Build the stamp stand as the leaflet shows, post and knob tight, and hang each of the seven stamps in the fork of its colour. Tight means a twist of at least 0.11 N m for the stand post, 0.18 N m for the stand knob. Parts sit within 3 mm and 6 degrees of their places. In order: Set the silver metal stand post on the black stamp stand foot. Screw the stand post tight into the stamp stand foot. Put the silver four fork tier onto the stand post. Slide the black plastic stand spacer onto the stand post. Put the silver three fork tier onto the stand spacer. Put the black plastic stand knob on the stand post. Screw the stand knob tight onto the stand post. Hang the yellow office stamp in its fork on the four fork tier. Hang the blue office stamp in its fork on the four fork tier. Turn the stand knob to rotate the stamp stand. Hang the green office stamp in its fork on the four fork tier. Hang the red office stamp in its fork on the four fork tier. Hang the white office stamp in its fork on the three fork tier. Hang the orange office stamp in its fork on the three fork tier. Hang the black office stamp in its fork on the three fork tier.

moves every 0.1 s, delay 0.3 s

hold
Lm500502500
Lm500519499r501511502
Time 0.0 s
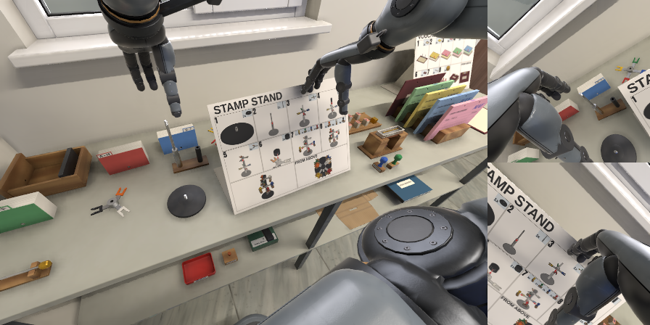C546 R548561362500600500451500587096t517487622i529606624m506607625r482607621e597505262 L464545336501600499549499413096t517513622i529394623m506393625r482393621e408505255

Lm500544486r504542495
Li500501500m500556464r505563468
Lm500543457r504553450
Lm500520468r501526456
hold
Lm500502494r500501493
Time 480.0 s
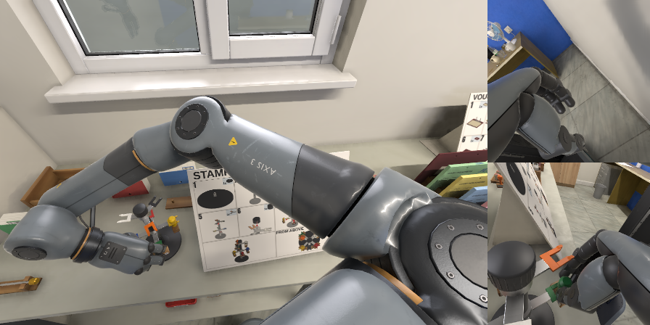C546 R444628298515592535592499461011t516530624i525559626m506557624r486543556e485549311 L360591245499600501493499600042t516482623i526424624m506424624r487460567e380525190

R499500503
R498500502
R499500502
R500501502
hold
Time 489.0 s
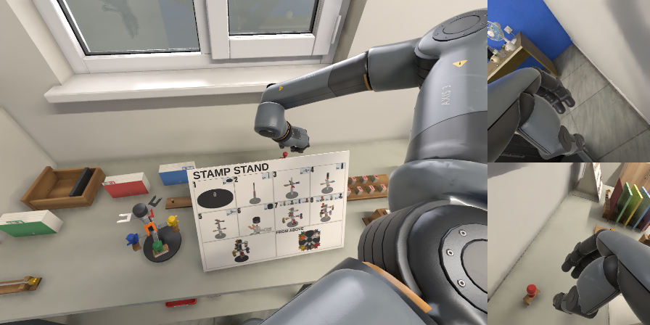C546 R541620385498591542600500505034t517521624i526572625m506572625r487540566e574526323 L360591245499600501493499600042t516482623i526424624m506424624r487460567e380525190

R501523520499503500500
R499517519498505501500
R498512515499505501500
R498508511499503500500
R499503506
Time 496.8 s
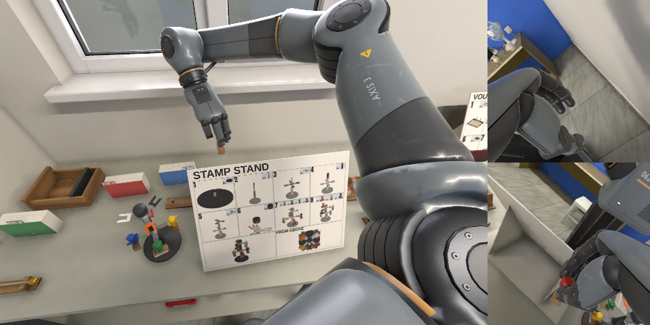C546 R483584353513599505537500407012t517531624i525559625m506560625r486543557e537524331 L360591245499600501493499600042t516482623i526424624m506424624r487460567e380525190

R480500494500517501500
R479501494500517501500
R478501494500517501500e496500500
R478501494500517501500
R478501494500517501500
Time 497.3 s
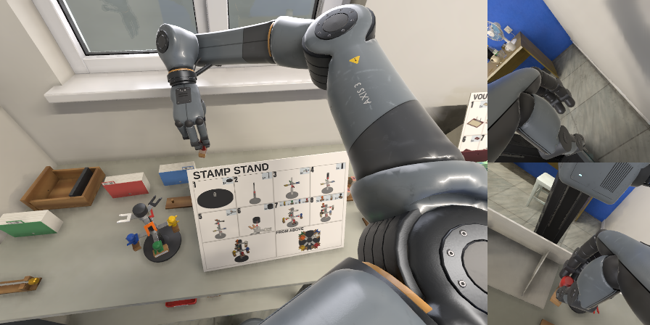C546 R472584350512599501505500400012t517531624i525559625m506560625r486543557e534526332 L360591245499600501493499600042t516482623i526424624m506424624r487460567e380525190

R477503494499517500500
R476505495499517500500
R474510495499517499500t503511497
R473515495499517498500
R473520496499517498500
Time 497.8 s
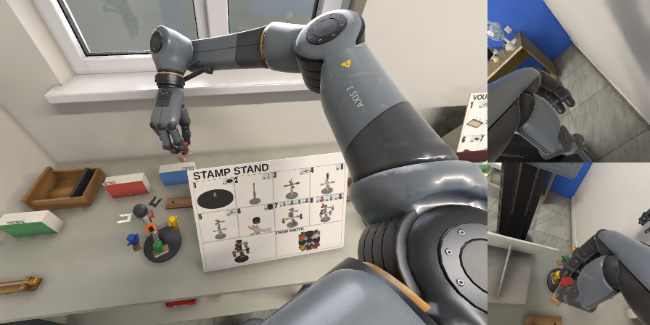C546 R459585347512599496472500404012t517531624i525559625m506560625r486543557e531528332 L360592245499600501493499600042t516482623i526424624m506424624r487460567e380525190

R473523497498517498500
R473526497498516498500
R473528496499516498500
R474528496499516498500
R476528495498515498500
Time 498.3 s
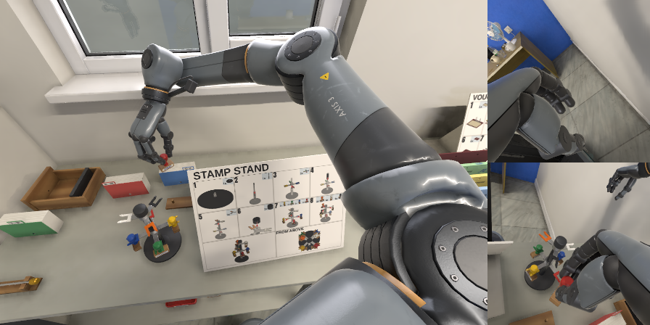C546 R444594344514598489443499418012t518531624i525559625m506560624r486543557e525534332 L360592245499600501493499600042t516482623i526424624m506424624r487460567e380525190

R476529493497511497500
R477530492496506496500
R480533490495504496500
R486533489495504496500
R494528489496502496500
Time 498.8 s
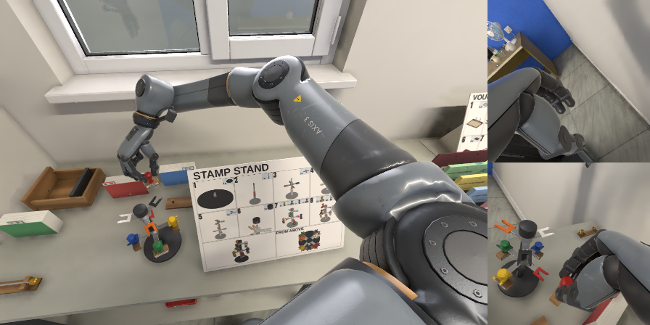C546 R430609341515597481422500437012t518531624i525559625m506560624r486543557e515544331 L360591245499600501493499600042t516482623i526424624m506424624r487460567e380525190

R501523489497500497500
R503517490498499498500
R503512492498499499500t501511497
R501506496
hold
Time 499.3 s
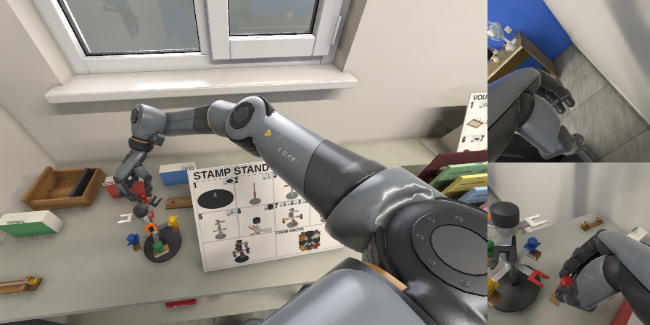C546 R424624336521594472419500441012t518531624i525559625m506560624r486543557e505558326 L360592245499600501493499600042t516482623i526424624m506424624r487460567e380525190

hold
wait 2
R501500499501499500500
R502500497502499501500
R503499496502498501500
R504499496502498502500
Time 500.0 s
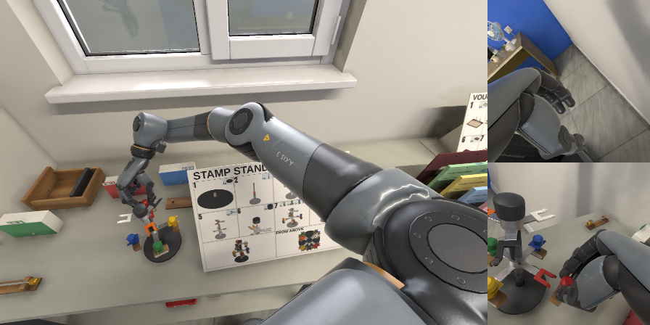C546 R425628333523593470420500440012t517531624i525559625m506560624r486543557e504560325 L360592245499600501493499600042t516482623i526424624m506424624r487460567e380525190

R503499495502498502500
R503500495502498501500
R503500495
R503500494
R503499495
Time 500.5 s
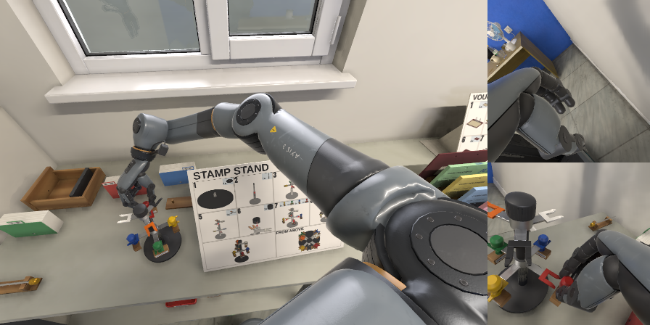C546 R426628331521594474422500437012t517531624i525559625m506560624r486543557e508556328 L360592245499600501493499600042t516482623i526424624m506424624r487460567e380525190

R503500496
R502500497
R501500497
hold
hold
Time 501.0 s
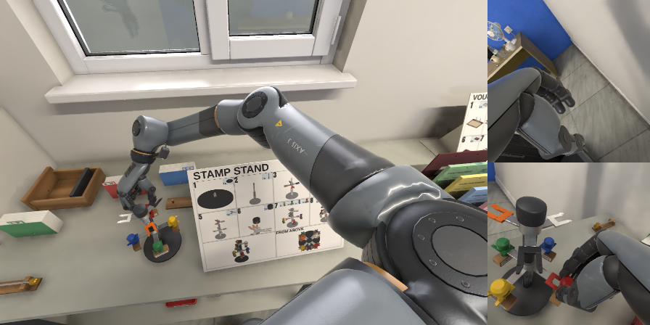C546 R428628328522594475423501437012t517531624i525559625m506560624r486543557e510554329 L360592245499600501493499600042t516482623i526424624m506424624r487460567e380525190

hold
R501500500
Rt500511497
R502500499
R502500498500499500500
R502500497t501509498i500494498m500498499
R502501496500499500500t501508498
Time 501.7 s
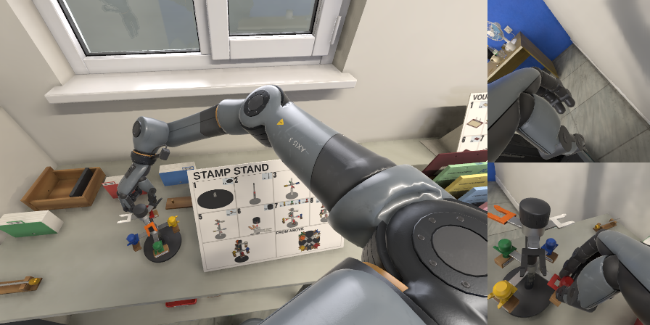C546 R428629328522594475423501437012t517531624i525559625m506560624r486543557e511554329 L360592245499600501493499600042t516482623i526424624m506424624r487460567e380525190

R503501496500499500500t502509498
R503502496500499500500t502511497i500494498
R499500501500500500500t502512497i499493498m500497499
hold
hold
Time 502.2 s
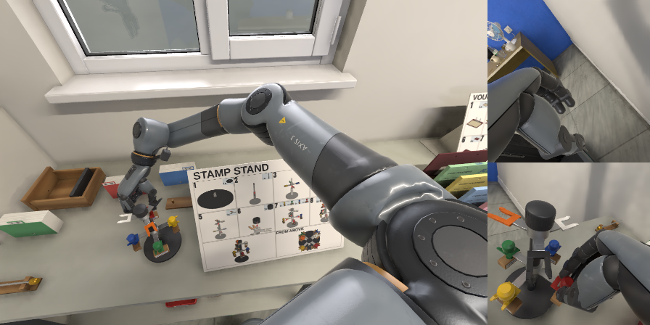C546 R429628326522595476424501435012t516531624i525559625m506560624r486543557e512553330 L360592245499600501493499600042t516482623i526424624m506424624r487460567e380525190

hold
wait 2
Rt501508498i500494498m500498499
hold
R501500499
hold
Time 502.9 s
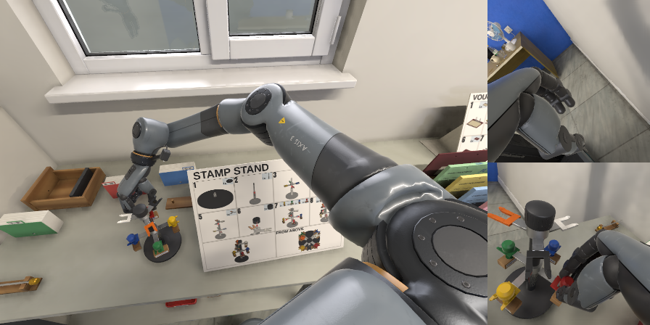C546 R429628327522595476424501436012t517531624i525559626m506560624r486543557e512553330 L360592245499600501493499600042t516482623i526424624m506424624r487460567e380525190

R501499499
R501499498
R501500498
R501500498
R501500499
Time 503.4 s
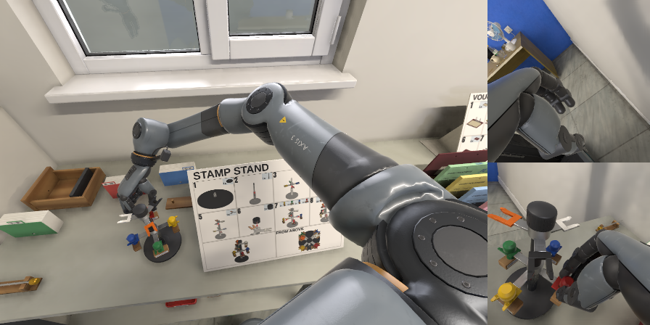C546 R429628326522595476424501435012t517531624i525559625m506561624r486543557e512553330 L360592245499600501493499600042t516482623i526424624m506424624r487460567e380525190

R501500499
hold
hold
Rt502507498i500495498
Rt501503499i500498499m500499499
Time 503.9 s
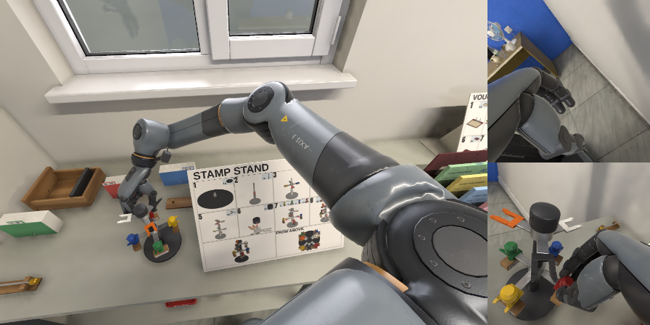C546 R430629325522595476424501435012t517531624i525559625m506561624r486543557e513553330 L360592245499600501493499600042t516482623i526424624m506424624r487460567e380525190

Rt500499500i500501500m500501500
Ri500501500
Rt500498500i500502500m500502500
Rt500498500i500502500m500503500
Rt500496500i500505500m500505500
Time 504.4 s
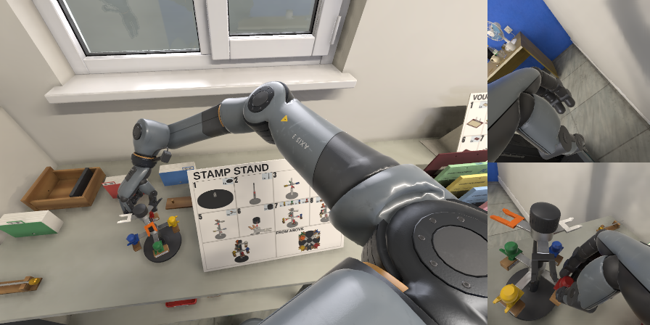C546 R430629325522595476424501436014t517530624i525560625m506561624r486543557e513553330 L360592245499600501493499600042t516482623i526424624m506424624r487460567e380525190

Rt500496500i501508500m500506501r500499504
Ri501506499m500504500r500498506
Rr500498507
Rr500499505
Rr500500504
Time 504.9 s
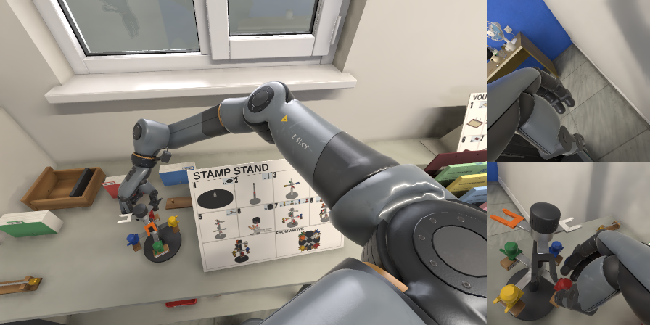C546 R430629325522595476424501435025t517526624i525567625m506567625r487542559e513553330 L360592245499600501493499600042t516482623i526424624m506424624r487460567e380525190

Ri500499500
hold
hold
hold
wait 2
R501498500
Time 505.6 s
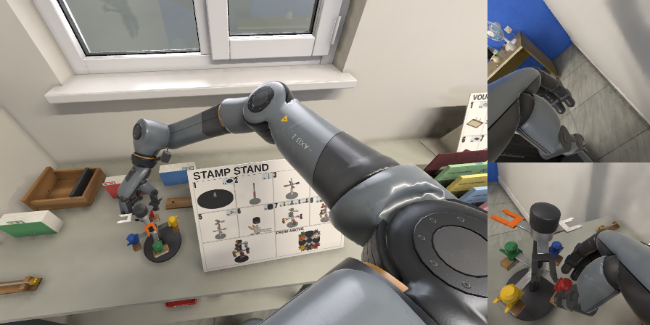C546 R430629325522595476424501435027t517525624i525568624m506568624r487541566e513553330 L360592245499600501493499600042t516482623i526424624m506424624r487460567e380525190

R500496500
R500493501
R500491501
R498491502
R497491504
R496491507
R495491509
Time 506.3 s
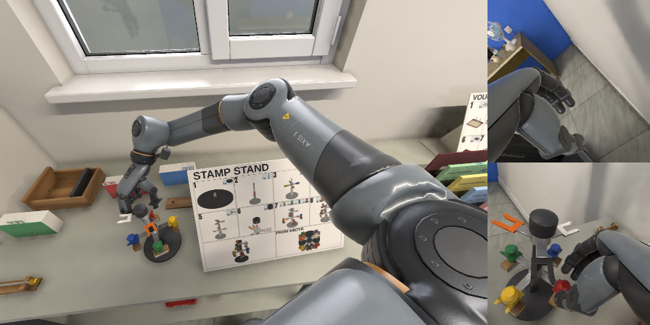C546 R430626326522595476424501436027t517525624i525568624m506568624r487541566e513551331 L360592245499600501493499600042t516482623i526424624m506424624r487460567e380525190

R496492510501501501500
R497493510502502502500
R497494509502502502500
R498495507501502502500
R498497505
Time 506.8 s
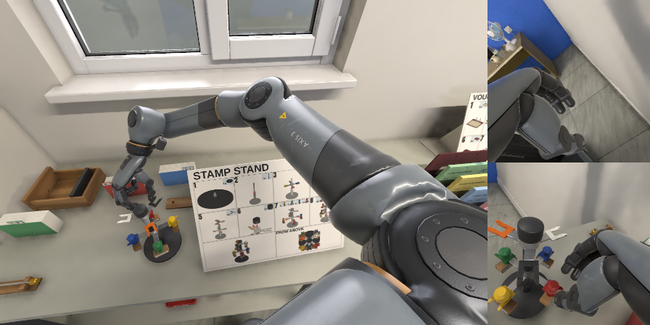C546 R427621329521595476423501436027t517525624i525568624m506568624r487541566e511550330 L360592245499600501493499600042t516482623i526424624m506424624r487460567e380525190

R499498504501501501500
hold
hold
hold
R502495503501500501500t500497499i500504500m500504500 Le501506499
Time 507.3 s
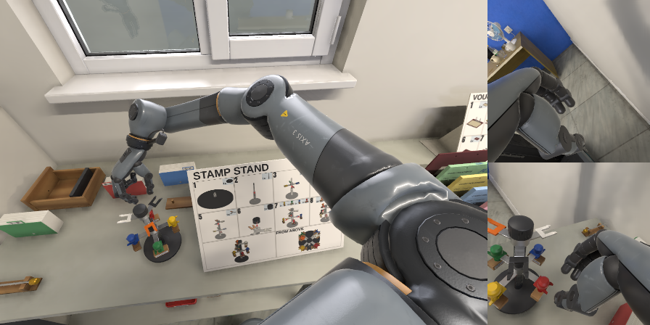C546 R426619333517596477421500438027t517525624i525568624m506568624r487541566e512549330 L360592245499600501493499600042t516482623i526424624m506424624r487460567e380525190

R504489506502499502500
R508482510503498503500t500497500
R512476512504498504500
R517475514505497504500
R522475515506496504500
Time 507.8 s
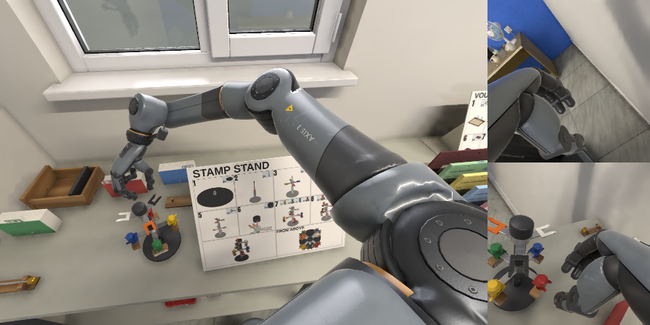C546 R427615335516597479421500438031t517523623i526570624m506571624r487541566e514546331 L360590245499600501493499600042t516482623i526424624m506424624r487460567e381525189

R527477515505496504500
R530478514503496503500
R533480514502495502500
R536482514502495502500
R537485513502495502500
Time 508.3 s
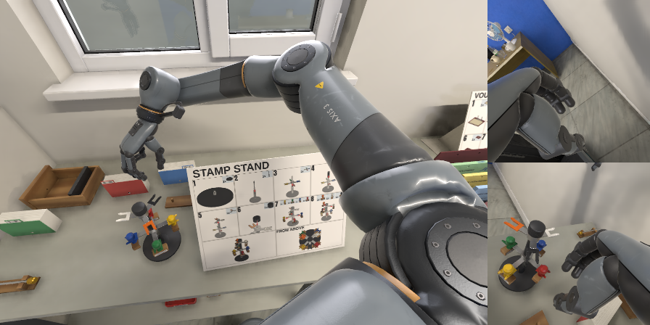C546 R437602343509599490425500433034t517521624i526572624m506572624r487541566e527537333 L360590245499600501493499600042t516482623i526424624m506424624r487460567e381525190

R539487512502494502500
R539491512502493502500
R538495511502493502500e527494496
R538497510501492502500
R538497509501491502500
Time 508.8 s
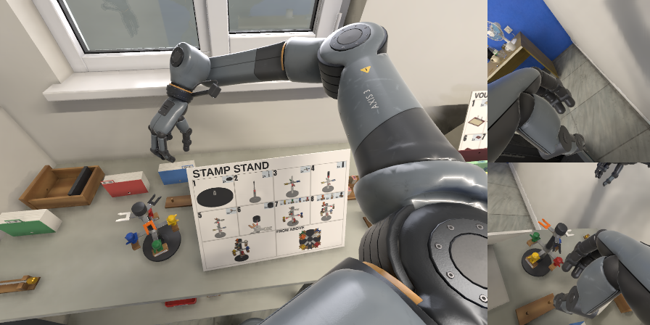C546 R457592350505600495432500426034t517521624i526572624m506572624r487541566e544531333 L360590245499600501493499600042t516482623i526424624m506424624r487460567e380525189

R539498509501490502500
R540497509501490502500
R541498509501490502500
R540499509501491502500
R540499509501491502500
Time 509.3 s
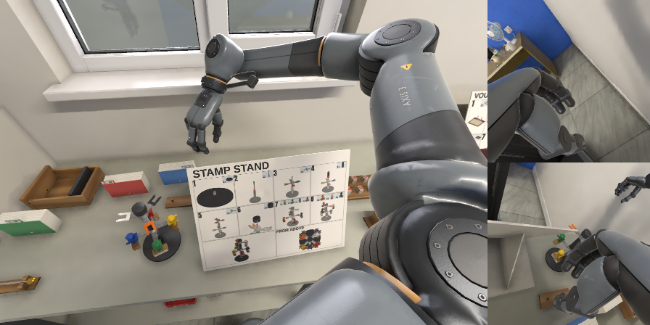C546 R478591355500600499445499416034t517521624i526572624m506572624r487541566e559530331 L360590245499600501493499600042t516482623i526424624m506424624r487460567e380525189

R541498509501490502500e519497491
R541499508501490502500
R540500508501491502500
R540501508501491502500
R540501508501490503500
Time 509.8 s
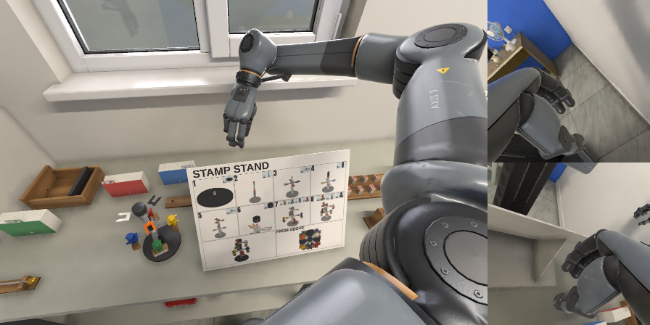C546 R501590360495600501461499408034t517521624i526572624m506572624r487541566e571530326 L360590245499600501493499600042t516482623i526424624m506424624r487460567e380525189

R541502508501490503500
R542502508500490503500
R544504507500490504500
R544505507500490504500
R544506507500490503500
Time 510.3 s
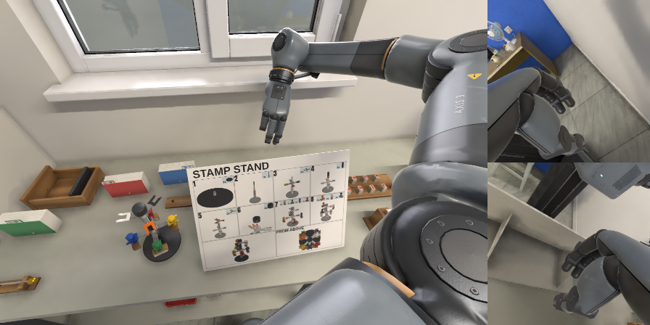C546 R523590364488599502479499402034t517521624i526572624m506572624r487541566e580531321 L360590245499600501493499600042t516482623i526424624m506424624r487460567e380525190

R544507506500490504500
R543509505500490504500
R541509504500490503500e505499495
R538510503500490503500
R536510501501490504500
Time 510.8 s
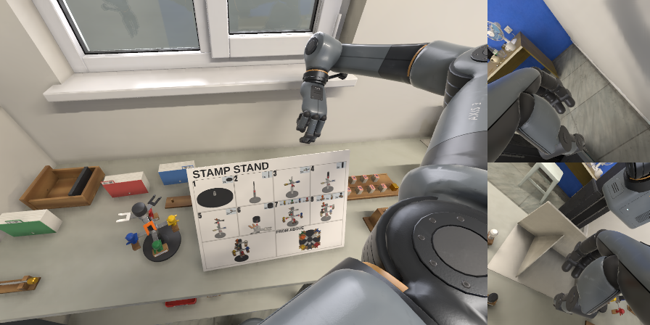C546 R547593368480598499498498400034t517521624i526572624m506572624r487541566e587532317 L360590245499600501493499600042t516482623i526424624m506424624r487460567e380525190

R533511499501490504500
R530512497500490504500
R529515493499491504500
R529519489499492504500
R528523484499493504500
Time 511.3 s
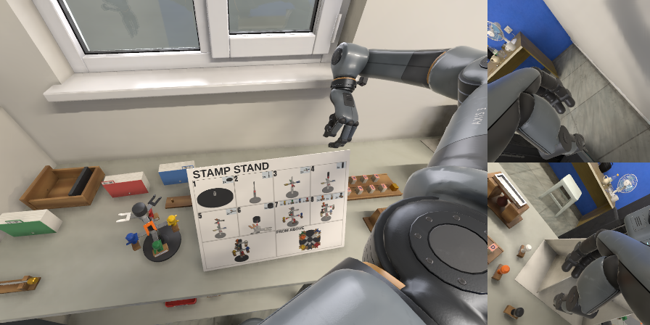C546 R566598369473596495516499401034t517521624i526572624m506572624r487541566e590533314 L360590245499600501493499600042t516482623i526424624m506424624r487460567e380525190

R527527479499493503500
R524529477499492504500
R520529475499492504500
R512528474499493503500
R505528474499495502500
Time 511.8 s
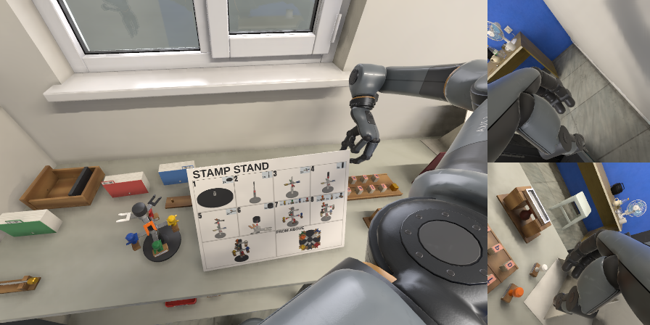C546 R583610361466593488533500406034t517521624i526572624m506572624r487541566e594535310 L360590245499600501493499600042t516482623i526424624m506424624r487460567e380525190

R496528474499496502500
R489528474499496501500
R485525479
R486521485500499500500
R489516491
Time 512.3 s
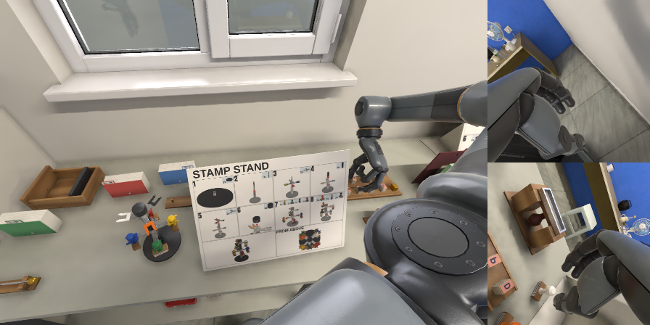C546 R588626347462591482544500410034t517521624i526572624m506572624r487541566e598536305 L360590245499600501493499600042t516482623i526424624m506424624r487460567e380525190

R492511495
R495506497
hold
hold
hold
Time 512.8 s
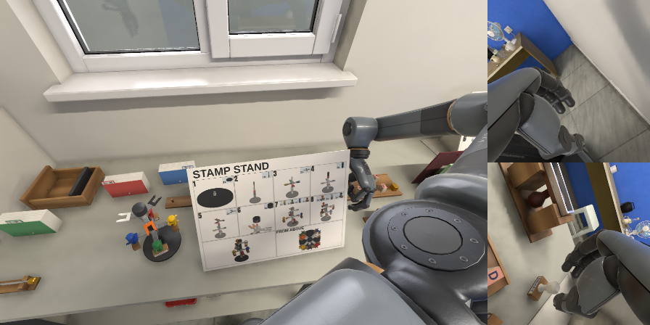C546 R581637339463591480546500411034t517521624i526572624m506572624r487541566e598537306 L360590245499600501493499600042t516482623i526424624m506424624r487460567e380525190

R500501500
R500503500
R500505500
R499507500
R499508500
R499509500501500499500
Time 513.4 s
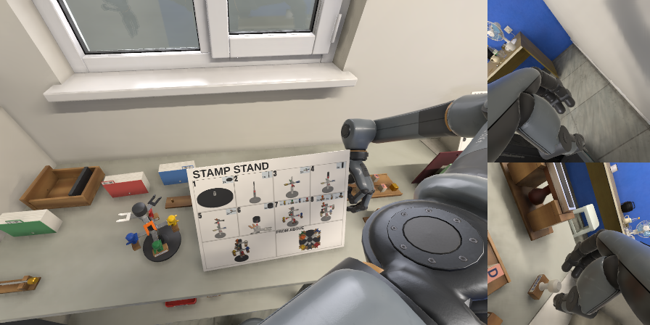C546 R581638339463591480546500411034t517521624i526572624m506572624r487541566e598537306 L360590245499600501493499600042t516482623i526424624m506424624r487460567e380525190

R499508499
R499507499
R499506500
R499504500
hold
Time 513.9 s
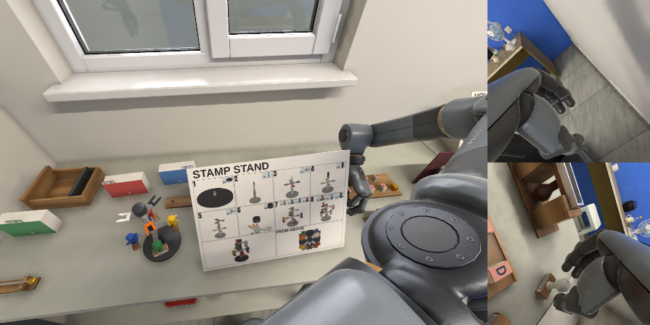C546 R580642339464591481546500411034t517521624i526572624m506572624r487541566e597539308 L360590245499600501493499600042t516482623i526424624m506424624r487460567e380525189

hold
hold
Rt500507500i500496500m500496500
hold
Ri500496500m500496500
Rt500505499i500496500m500496500
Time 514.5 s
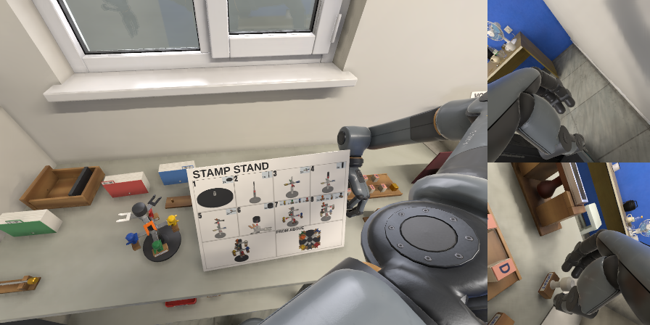C546 R580644339464591481546500411034t517522624i526572624m506572624r487541566e597540309 L360590245499600501493499600042t516482623i526424624m506424624r487460567e380525190

Rt500504499i500496500m500496500
Rt500504500i500496500m500496500
Ri500496500m500496500
Rt500502500i500496500m500496500
Rt500498500i500498500m500496500
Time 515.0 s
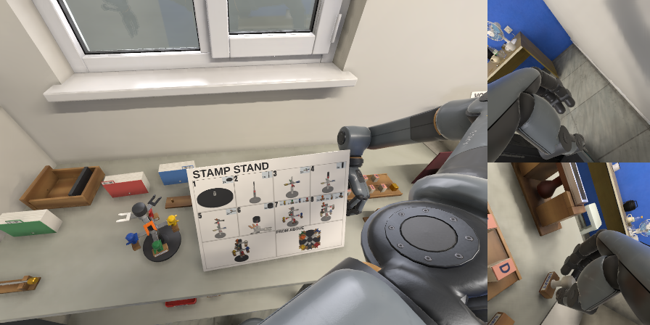C546 R580644339464591481546500411018t517531623i525565624m506565624r487541566e597540309 L360590245499600501493499600042t516482623i526424624m506424624r487460567e380525190

Ri500501500m500495500
Rt501505499i500499500m500500499
Rt501511498i500497499m500500499r500500498
Rt501509498r500500497
hold
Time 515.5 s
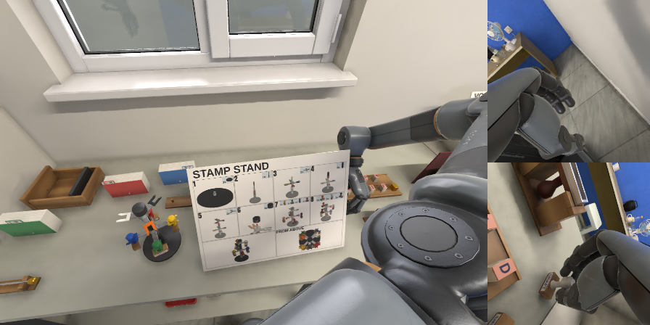C546 R580644339464591481546500411016t516529624i525562625m506561625r487541566e597540309 L360590245499600501493499600042t516482623i526424624m506424624r487460567e380525190

Ri500495499m500498500r500500497
Rr500500497
Rm500498499
Rr500500497
hold
hold
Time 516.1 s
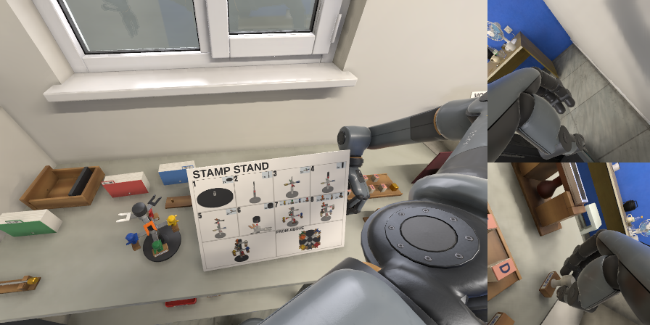C546 R580644339464591481546500411013t517533623i525563625m506562624r487541562e597540309 L360590245499600501493499600042t516482623i526424624m506424624r487460567e380525190

Rr500501498
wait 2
R500494500
R502488500
R504481501
R507475502
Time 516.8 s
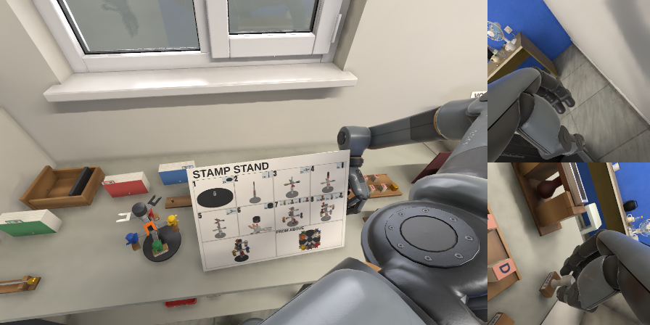C546 R580644339464591481546500411013t517533623i525563625m506561624r487542558e597540309 L360590245499600501493499600042t516482623i526424624m506424624r487460567e380525190

R514470509
R519468517500501500500
R516469521500502499500r500501499
R509470523500502499500t501507498i500494498m500498499
R500471524501503498500t501508498m500497499
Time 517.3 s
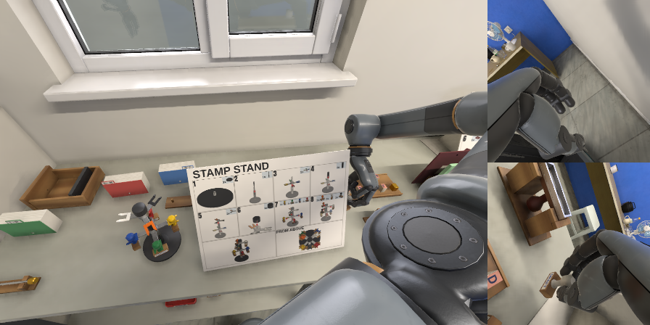C546 R584633341464591481546500411013t517533623i525563625m506561624r487542558e599536304 L360590245499600501493499600042t516482623i526424624m506424624r487460567e380525190

R491470526501505497500
R485469527501506497500e489498513
R482470528501507497500
R481471527501507497500
R481475523501506497500
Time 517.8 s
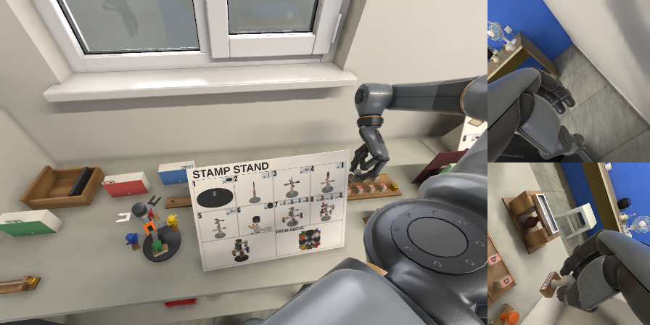C546 R587616354465592485541500409013t516533623i525563625m506561624r486543557e598535305 L360590245499600501493499600042t516482623i526424624m506424624r487460567e380525190

R481477517501505497500t501507498m500499500
R480480510501505497500t501506499i500496499
R476482505501504497500
R471483503501503497500
R466484501501504497500
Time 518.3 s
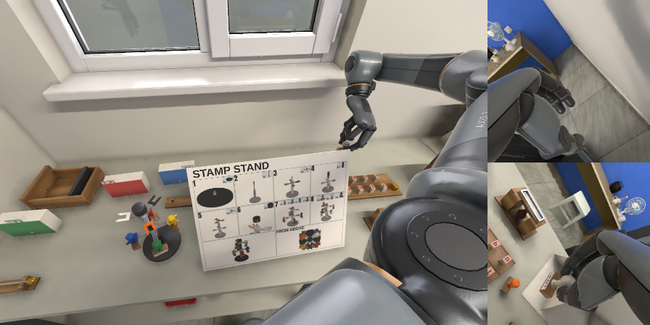C546 R577600367469595490530500404013t516533623i525562625m506561624r486543557e591534313 L360590245499600501493499600042t516482623i526424624m506424624r487460567e380525189

R463485499501504497500
R459486498500503496500
R457487497500503497500
R455488495501504497500e488494508
R454489494501504497500
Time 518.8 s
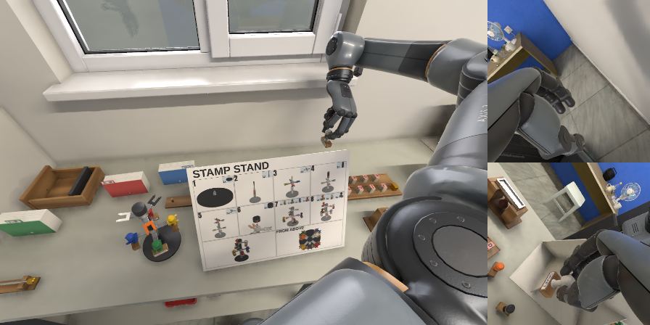C546 R560591369475597494522500402013t516532624i525563625m506561624r486543557e588532315 L360590245499600501493499600042t516482623i526424624m506424624r487460567e380525189

R453490492501503497500t501507498i500495498
R454491491500503497500
R457493491500504498500m500498499
R459495490501503498500t501508498i500494499
R460496490501502499500m500497499
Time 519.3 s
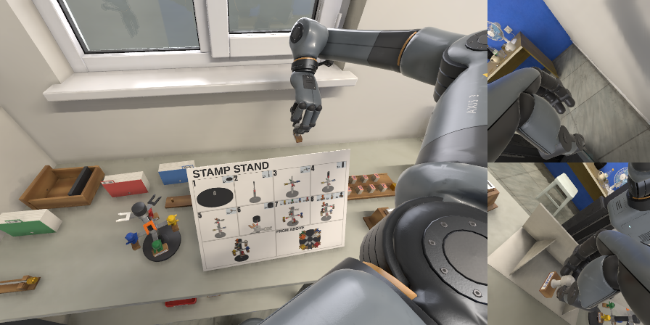C546 R536585366481598497516500401013t516533624i525563625m506561624r486543557e581529320 L360590245499600501493499600042t516482623i526424624m506424624r487460567e380525190

R461497489e482496508
R461498489t501507498m500498499
R461498490500501500500t501506498i500495498
R461499489m500499500
R460498489
